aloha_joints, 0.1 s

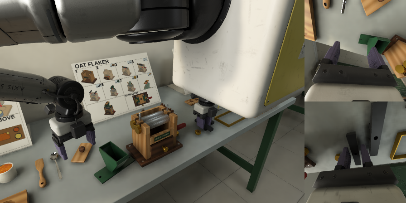R joints 63 46 -123 124 -141 63 -81, 267 -206 878, 0 0 -100, -5 -100 0, 30. L joints 82 72 -124 134 -124 63 -97, 290 325 987, 0 0 -100, 20 -98 0, 75. Torso joints 583. Base. Camera -189 381 1349, 74 -50 -45, -56 -83 -1
[1.425, 1.264, -2.173, 2.340, -2.168, 1.100, -1.697, 0.80, 1.098, 0.806, -2.146, 2.168, -2.452, 1.102, -1.405, 0.31, 0.583, 0.000, 0.000, 0.000]

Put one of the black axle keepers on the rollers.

[1.425, 1.264, -2.173, 2.341, -2.168, 1.100, -1.697, 0.80, 1.098, 0.806, -2.146, 2.169, -2.453, 1.102, -1.406, 0.26, 0.583, 0.000, 0.000, 0.000]
